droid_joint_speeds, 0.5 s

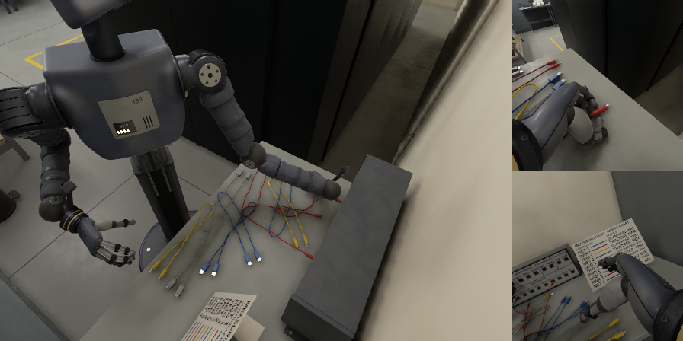R joints -43 7 9 138 74 -43 -2, 315 -115 242, 22 86 -46, 97 -14 20, 96, tips 15 -12 123, 21 106 124, 4 106 125, -13 107 122, -28 104 102. L joints 18 16 47 52 -45 -96 159, 252 636 -3, -12 49 -86, 97 23 0, 12, tips 18 -28 107, 17 -66 108, 6 -43 74, -10 -40 66, -21 -39 60. Torso joints 881. Base. Camera 777 26 979, -56 30 -77, 44 90 3

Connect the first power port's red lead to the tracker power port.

[0.00, 0.00, 0.00, 0.00, 0.00, 0.00, 0.00, 0.00, 0.000, 0.000, 0.000, 0.000, 0.000, 0.000, 0.000, 0.000, 0.000, 0.000, 0.000, 0.000, 0.000, 0.000, 0.000, 0.00, 0.00, 0.00, 0.00, 0.00, 0.00, 0.00, 0.96, 0.000, -0.010, 0.000, 0.001, 0.017, 0.000, 0.000, 0.000, 0.000, 0.000, 0.000, 0.000, 0.000, 0.000, 0.000, 0.000, 0.000, 0.000, 0.000]
